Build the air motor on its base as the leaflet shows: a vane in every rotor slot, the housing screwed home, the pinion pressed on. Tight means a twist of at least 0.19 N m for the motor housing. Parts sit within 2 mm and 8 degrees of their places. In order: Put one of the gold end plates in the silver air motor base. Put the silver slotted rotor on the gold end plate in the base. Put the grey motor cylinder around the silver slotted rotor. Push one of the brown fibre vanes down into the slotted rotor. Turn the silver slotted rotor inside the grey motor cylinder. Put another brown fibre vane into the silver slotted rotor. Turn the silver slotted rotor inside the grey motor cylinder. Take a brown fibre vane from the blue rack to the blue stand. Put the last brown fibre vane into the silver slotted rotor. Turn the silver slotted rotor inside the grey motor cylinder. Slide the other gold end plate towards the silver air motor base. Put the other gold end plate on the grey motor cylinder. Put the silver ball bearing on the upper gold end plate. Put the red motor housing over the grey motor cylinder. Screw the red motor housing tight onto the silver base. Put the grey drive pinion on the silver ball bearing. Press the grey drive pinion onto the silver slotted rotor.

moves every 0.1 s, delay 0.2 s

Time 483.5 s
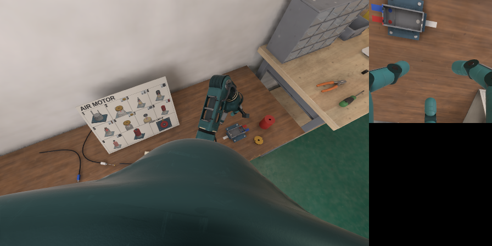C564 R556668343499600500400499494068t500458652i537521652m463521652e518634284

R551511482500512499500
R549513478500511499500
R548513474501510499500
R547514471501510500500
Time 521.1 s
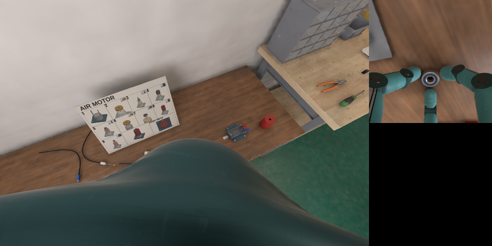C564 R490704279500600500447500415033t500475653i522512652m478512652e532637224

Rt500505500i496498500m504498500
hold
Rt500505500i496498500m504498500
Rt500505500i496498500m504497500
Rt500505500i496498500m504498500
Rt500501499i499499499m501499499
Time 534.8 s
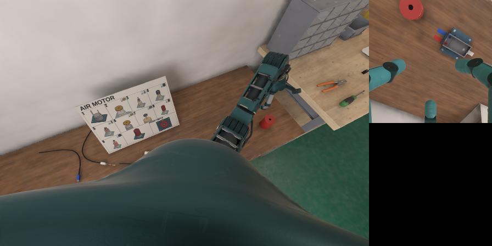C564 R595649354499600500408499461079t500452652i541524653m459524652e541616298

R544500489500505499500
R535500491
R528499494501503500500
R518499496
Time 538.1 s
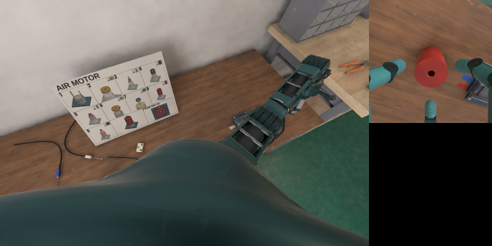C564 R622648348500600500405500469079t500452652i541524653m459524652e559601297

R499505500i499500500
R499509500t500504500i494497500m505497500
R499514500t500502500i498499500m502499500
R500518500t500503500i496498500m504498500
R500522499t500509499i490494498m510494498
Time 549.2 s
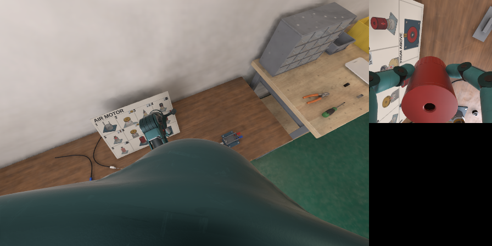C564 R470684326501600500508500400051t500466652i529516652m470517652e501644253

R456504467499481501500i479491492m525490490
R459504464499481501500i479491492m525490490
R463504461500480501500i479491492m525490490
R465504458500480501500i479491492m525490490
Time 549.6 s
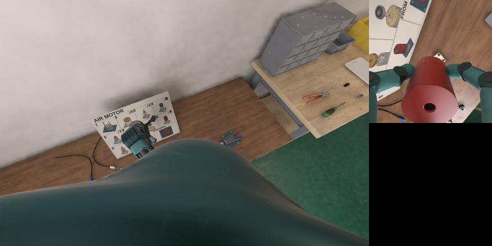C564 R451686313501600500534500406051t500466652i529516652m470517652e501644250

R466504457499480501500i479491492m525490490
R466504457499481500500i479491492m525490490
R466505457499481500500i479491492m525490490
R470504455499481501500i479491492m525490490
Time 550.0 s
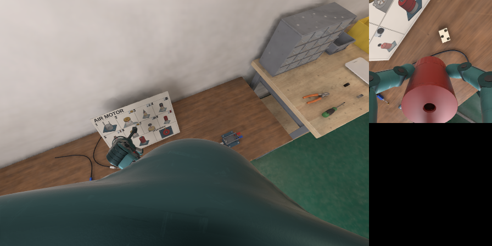C564 R436688296500600500559500419051t500466652i529516652m470517652e502644248

R476503452499480501500i479491492m525490490
R481503451500481501500i479491492m525490490
R483504453500483500500i479491492m525490490
R486505459499486500500i479491492m525490490
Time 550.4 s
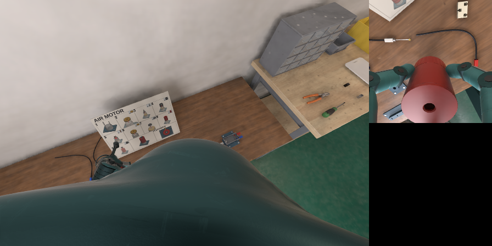C564 R425690276501600500579500439051t500466652i528516652m470517652e501644247

R489506465499488500500i479491492m525490490
R492509474499491501500i479491492m525490490
R495511483499493501500i479491492m525490490
R497510490499495500500i479491492m525490490
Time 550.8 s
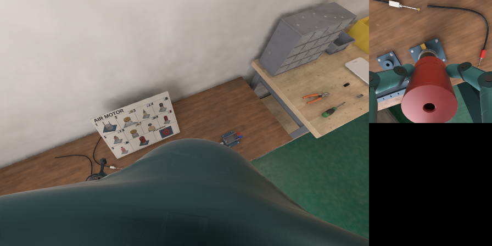C564 R420692260501600501589499455051t500466652i528516652m470517652e500644246

R500507494i479491492m525490490
R500503497i479491492m525490490
Ri479491492m525490490
Ri479491492m525490490
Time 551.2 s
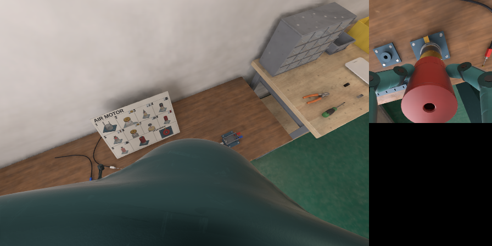C564 R419696256501600500592499460051t500466652i528516652m470517652e500644246

Ri479491492m525490490
Ri479491492m525490490
R501502501i479491492m525490490
R502505502499500501500i479491492m525490490
R502508502i479492492m525490490
R502508502i479492492m525490490
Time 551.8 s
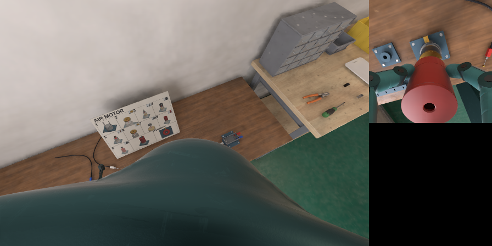C564 R419697256501600500592499460051t500466652i528516652m470517652e500644246

R501507501i479492492m525490490
R502507501i479492492m525490490
R501507500499500501500i479492492m525490490
R501508500i479492492m525490490
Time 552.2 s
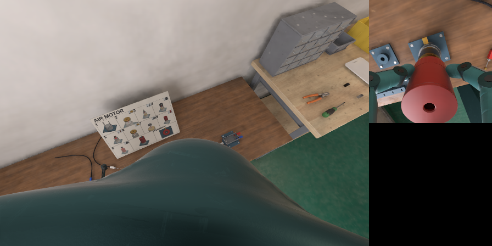C564 R419700257500600499592500460051t500466652i528516652m470517652e501644246

R500508500i479492492m525490490
R500507500i479492492m525491490
R500504499i479492492m525491490
Ri479492492m525491490
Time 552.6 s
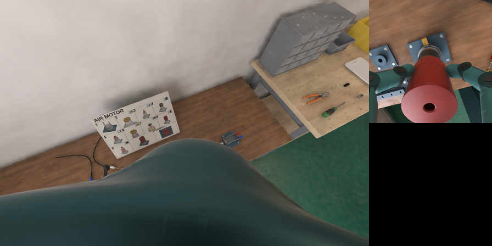C564 R420703257499600498592500460051t500466652i528516652m470517652e502644246

Ri479492492m525491490
Ri479492492m525491490
Ri478492492m525491490
R499500500i478492492m525491490
R498500500i478492492m525491490
R498500501i479492492m525491490
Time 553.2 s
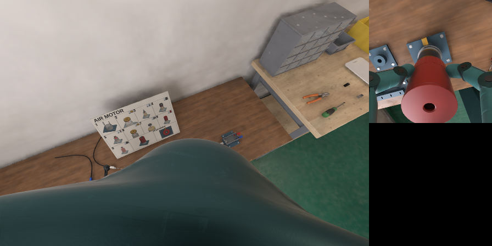C564 R420704257499600498592500460051t500466652i528516652m470517652e502644246

Ri479492492m525491490
R500501500i478492492m525491490
Ri478492492m525491490
Ri478492492m525491490
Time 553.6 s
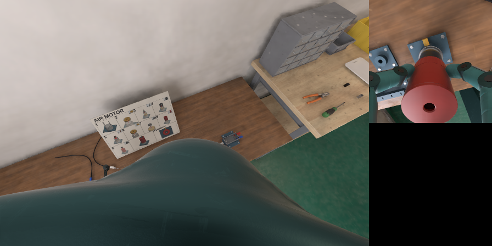C564 R419704257499600498592500460051t500466652i528516652m470517652e502644246

Ri478492492m525491490
Ri478492492m525491490
R501499500i478492492m525491490
Ri478492492m525491490
Ri478492492m526491490
R500500500i478492492m526491490
R500501500i478492492m526491490
R500501500i478492492m526491490
R501502500i478492492m526491490
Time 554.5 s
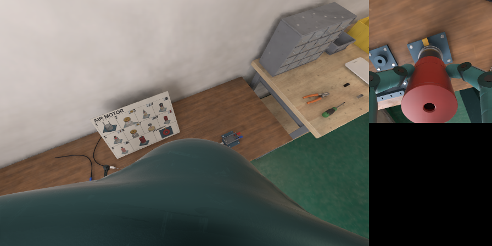C564 R419705257499600498592500460051t500466652i528516652m470517652e502644246

R501502500i478492492m526491490
R501502500i478492492m526491490
R500501500i478492492m526491490
R500501500i478492492m526491490
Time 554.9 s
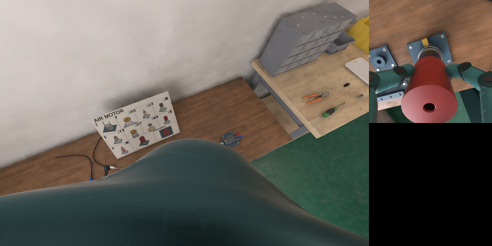C564 R419705257499600498592500460051t500466652i528516652m470517652e502644246

Ri478492492m526491490
Ri478492492m526491489
Ri478492492m526491489
Ri478492492m526491490
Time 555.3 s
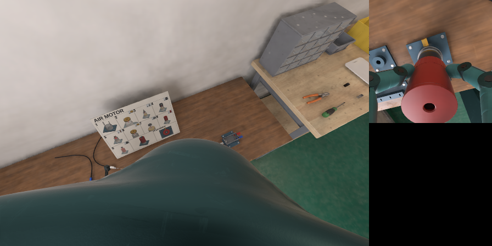C564 R419706257499600498592500460051t500466652i528516652m470517652e502644246

R500501500i478492492m525491490
R500504500i478492492m525491490
R500506500i478492492m526491490
R500506500i478492492m526491490
R500506500i478492492m526491490
R500506500i478492492m525491490
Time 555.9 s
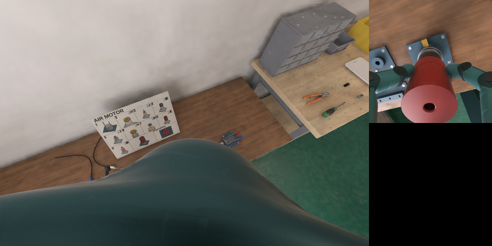C564 R419707257499600498592500460051t500466652i528516652m470517652e502644246

R500506500i478492492m525491490
R500506499i478492492m526491490
R499505500i478492492m526491490
R499505500i478492492m526491490
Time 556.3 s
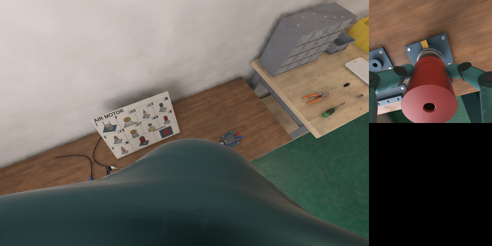C564 R419710257499600498592500460051t500466652i528516652m470517652e501644246

R500505500i478492492m525491490
R500506500i478492492m525491490
R500506500i478492492m526491490
R500506500i478492492m526491490
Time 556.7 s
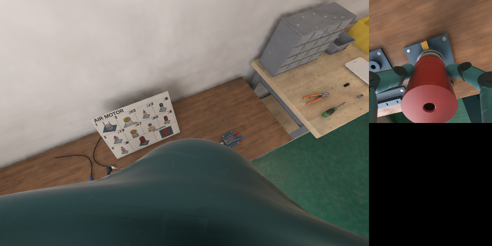C564 R419712257499600498592500460051t500466652i528516652m470517652e501644246

Ri478492492m526491490
R500501500i478492492m525491490
Ri478492492m525491490
Ri478492492m526491490
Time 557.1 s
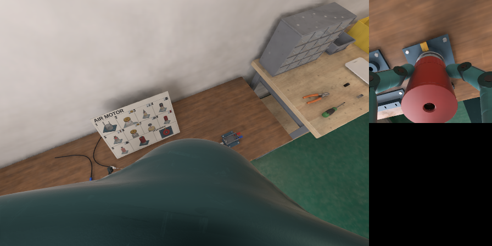C564 R419715257499600498592500460051t500466652i528516652m470517652e500644246

Ri478492492m526491490
R500501500i478492492m526491490
R500502499i478492492m525491490
R500502499i478492492m525491490
R500502499i478492492m526491490
R500502499i478492492m526491490
R501502500500500499500i478492492m526491490
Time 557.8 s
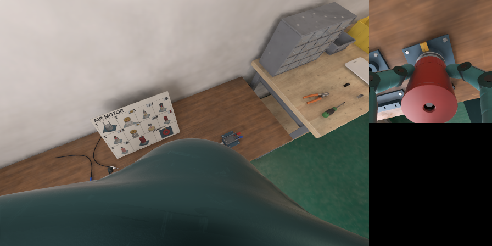C564 R419716257499600498592500460051t500466652i528516652m470517652e500644246

Ri478492492m526491490
R500501500i478492492m526491490
Ri478492492m526491490
Ri478492492m526491490
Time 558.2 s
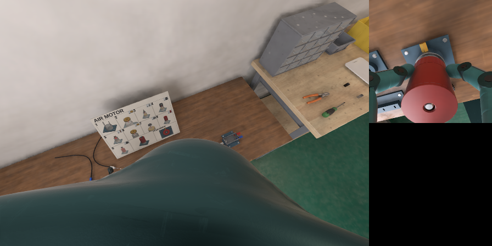C564 R419716257500600498592499460051t500466652i528516652m471517652e500644246

Ri478492492m526491490
R501500499i478492492m526491490
R500501499i478492492m526491490
R500502499i478492492m526491490
R500503499i478492492m526491490
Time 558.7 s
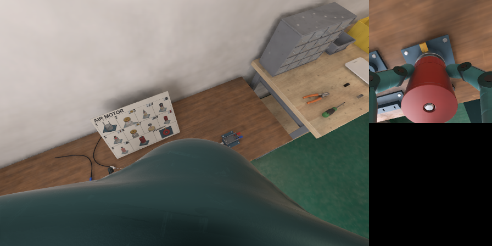C564 R419717256500600498592499460051t500466652i528516652m471517652e500644246

R501503500i478492492m526491490
R501502500i478492492m526491490
Ri478492492m526491490
Ri478492492m526491490
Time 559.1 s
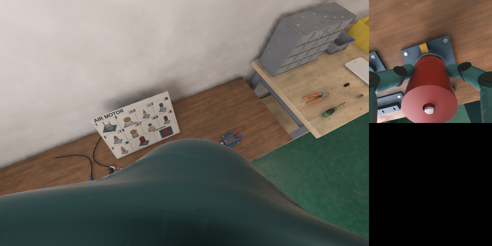C564 R419718256500600498592499460051t500466652i528516652m471517652e499644246

Ri478492492m526491490
Ri478492492m526492490
Ri478492492m526492490
R500501499i478492492m526492490
Ri478492492m526492490
R500501499i478492492m526492490
R501501499i478492492m526492490
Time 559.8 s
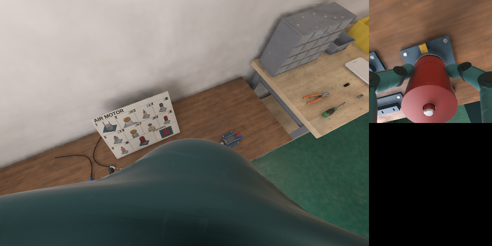C564 R419718256500600498592499460051t500466652i528516652m471517652e499644246

Ri478492492m526492490
R500501499500500500500i478492492m526492490
Ri478492492m526492490
Ri478492492m526492490
Ri478492492m526492490
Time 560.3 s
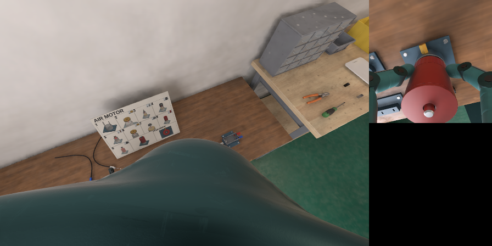C564 R419719256500600499592500460051t500466652i529516652m471517652e499644246

R500501499500502500500i478492492m526492490
R500501499500504500500i478492492m526492490
R500501499500508500500i477492492m526492490
R500501499499512500500i477492492m526492490
R500501499499516500500i478492492m526492490
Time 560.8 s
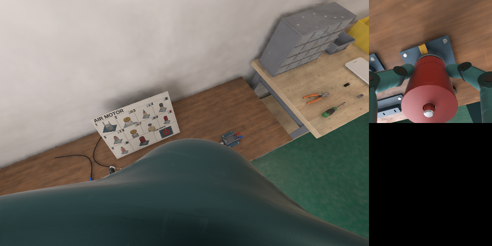C564 R419719257499600499589500455051t500466652i528516652m471517652e499644246

R500501498500519500500i478492492m526492490
R500501498500520500500i478492492m526492490
R500501498500520500500i478492492m526492490
R500501499500521500500i477492492m526492490
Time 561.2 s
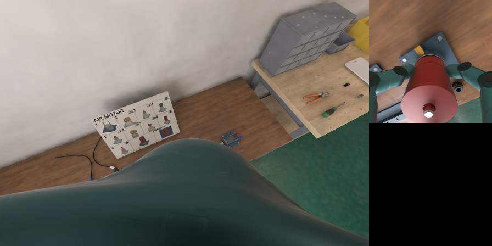C564 R419719256499600499578500437051t500466652i529516652m471517652e498644245

R500501498500521500500i478492492m526492490
R499501499499521500500i478492492m526492490
R499501499499520500500i478492492m526492490
R499501498500520500500i477492492m526492490
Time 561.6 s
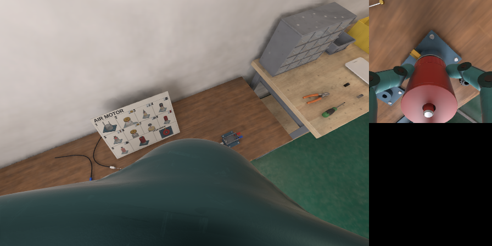C564 R419719256499600499557500418051t500466652i528516652m471517652e494643245

R499502498500521500500i478492492m526492490
R499501498500521500500i478492492m526492490
R499501499499521500500i478492492m526492490
R499501499499520500500i478492492m526492490
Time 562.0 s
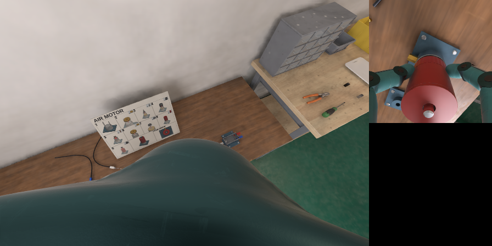C564 R419719256498600500531500405051t500466652i528516652m471517652e489643244

R499501498500520500500i478492492m526492490
R499501498500520500500i478492492m526492490
R498501499500521500500i478492492m526492490
R498501499499521500500i478492492m526492490
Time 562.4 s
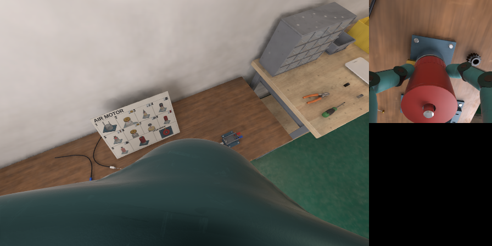C564 R419719256498600500504500400051t500466652i528516652m471517652e484642244

R498502499500521500500i478492492m526492490
R498502499500520500500i478492492m526492490
R498502499500520500500i477492492m526492490
R498502499499521500500i478492492m526492490
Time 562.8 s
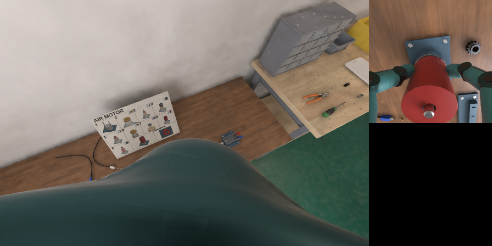C564 R419719256498600501475500403051t500466652i528516652m471517652e478640244

R498502500499521500500i478492492m526492490
R498502500500521500500i478492492m526492490
R498501500500520500500i477492492m526492490
R498501500500518500500i477492492m526492490
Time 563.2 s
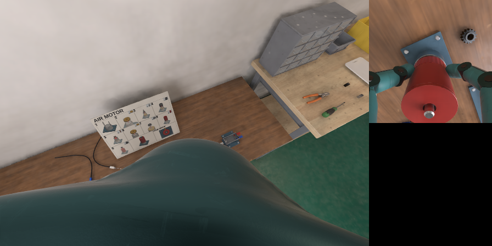C564 R419719256499600500448500414051t500466652i528516652m471517652e472638244

R498501500500515500500i478492492m526492490
R498501500500511501500i478492492m526492490
R498501500500507501500i478492492m526492490
Ri478492492m526492490
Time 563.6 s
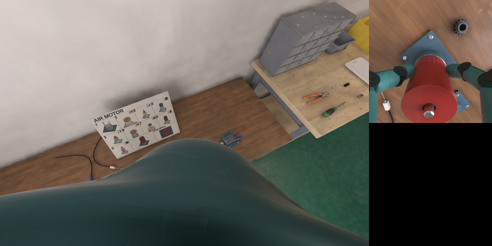C564 R419719256499600501430500429051t500466652i528516652m471517652e468636244

Ri478492492m526492490
Ri478492492m526492490
Rt500518493i478492492m526492490
Ri478492492m526492490
R498501500500502500500i477492492m526492490
R498501500500505500500i477492492m526492490
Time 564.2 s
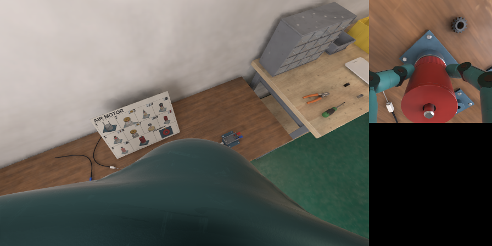C564 R419719256499600501427500432051t500466652i528516652m471517652e467635245

R498501500500509500500i478492492m526492490
R499501500500512501500i478492492m526492490
R499501500500516501500i478492492m526492490
R498502500500519500500i478492492m526492490
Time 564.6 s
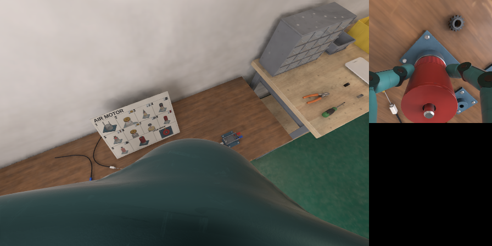C564 R419719256499600501421500438051t500466652i528516652m471517652e466635245

R498502500500520500500i478492492m526493490
R498502501500520500500i478492492m526492490
R498502501500520500500i478492492m526493490
R498502501500521500500i478493492m526493490
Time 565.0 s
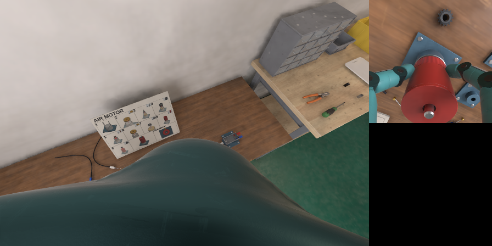C564 R419719256499600501408500460051t500466652i528516652m471517652e462633247

R498502501500521500500i478493492m526493490e492492506
R498501501500520500500i478492492m525493490
R498501501500520500500i478492492m525493490
R498502501500521501500i478493493m525493491
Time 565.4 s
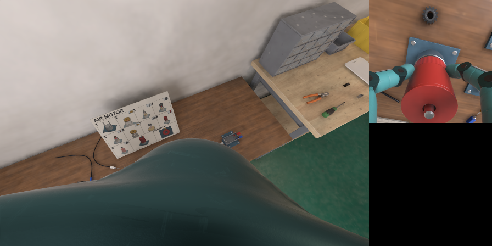C564 R418719257500600501401500488051t500466652i528516652m471517652e459631249

R499502501500521501500i478493493m525493491
R499502501500520500500i478492492m525493490
R499502501500520500500i477492492m526493490
R499502501500521500500i477492492m526493490
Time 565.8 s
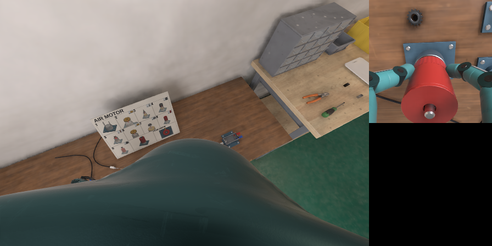C564 R418719257500600501401500516051t500466652i528516652m471517652e459630251

R499502502500521500500i478492492m525493491
R499502502500521500500i478492492m526493491
R499502502500521500500i478493492m526493490
R499502502501521500500i478493492m526493490
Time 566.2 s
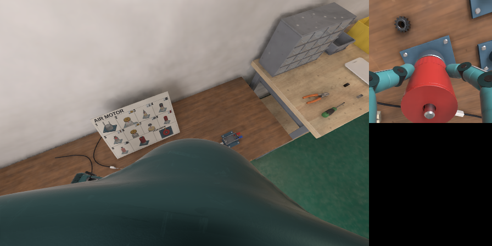C564 R418719257501600501410500543051t500466652i528516652m471517652e459631253

R500502502501520500500i477492492m525493491
R500502501500520500500i478493493m525493491
R500502502500521500500i479493493m526493490
R500502502500521500500i478493493m526493491
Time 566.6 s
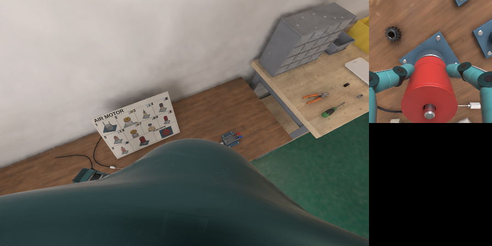C564 R419719257501600501426500567051t500466652i528516652m471517652e462632255

R500502502500521500500i478493492m526493490
R500502502500521500500i478493492m526493490
R500502501501521500500i478492492m525493490
R500503501501520500500i477492492m525493491
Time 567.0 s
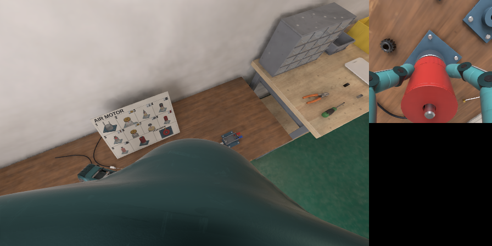C564 R419719257501600500448500585051t500466652i528516652m471517652e466634256

R500503501500520500500i477492492m526493491
R500503502500521500500i478492492m526493490
R500502502500521500500i478493492m526493490
R501502501500521500500i478493492m526493490
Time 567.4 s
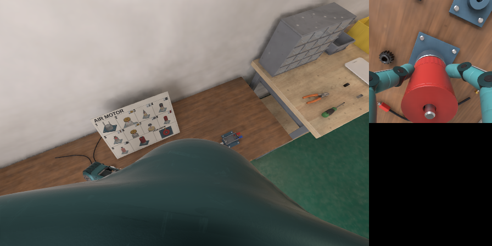C564 R418719257501600500474500596051t500466652i528516652m471517652e471636256

R501502501500521500500i478492492m526493490
R501502502500521500500t500517494i478492492m526493490
R501502502500520500500i478492492m526493490
R501502502500520500500i478492492m526493490
